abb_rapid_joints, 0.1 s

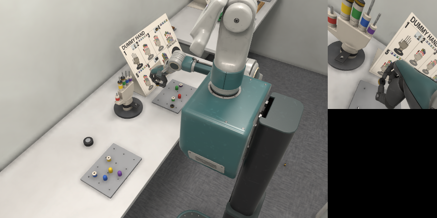R joints -3 49 1 99 37 -58 20, 494 -412 861, 0 0 -100, 98 -19 0, 8, tips 18 31 106, 18 62 108, 6 45 64, -10 42 57, -22 41 52. Torso joints 777. Base. Camera -84 523 1809, 35 -60 -71, -86 -50 0
MoveAbsJ [-3.3,49.1,0.5,98.8,36.7,-57.5,20.3], vmax, fine, tool0;
g_MoveTo 7.7;
Set_thumb [17.9,30.6,106.1];
Set_index [17.9,62.1,107.8];
Set_middle [6.4,44.6,64.4];
Set_ring [-10.3,41.7,57.3];
Set_little [-21.5,41.4,51.8];
Set_torso [777.2];
Set_base [0.0,0.0,0.0];

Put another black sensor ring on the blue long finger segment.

MoveAbsJ [0.6,50.6,-0.4,102.0,38.8,-62.4,20.6], vmax, fine, tool0;
g_MoveTo 4.0;
Set_thumb [17.2,32.9,105.6];
Set_index [18.3,58.1,106.2];
Set_middle [6.4,44.6,64.3];
Set_ring [-10.5,41.9,57.1];
Set_little [-20.9,40.6,52.3];
Set_base [0.0,-0.1,0.0];
